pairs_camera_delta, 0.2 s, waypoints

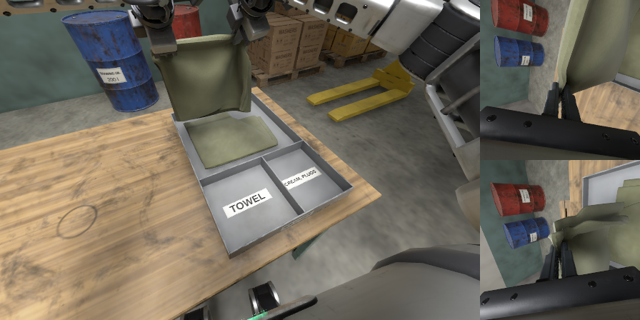R -12 -336 493, -31 -8 95, 42 88 21, 6. L -192 -276 442, -31 -8 95, 26 95 17, 6. Base. Head -17 49. Camera 467, 0 -66 -75

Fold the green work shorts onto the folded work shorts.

R: position x=-2 y=-15 z=+16 rotation rx=+0.7 ry=-0.2 rz=-0.3 grip=+1 | L: position x=-2 y=-13 z=+14 rotation rx=+3.0 ry=-1.3 rz=+0.4 grip=+1 | base forward=+0 left=+0 turn_left=+0.0
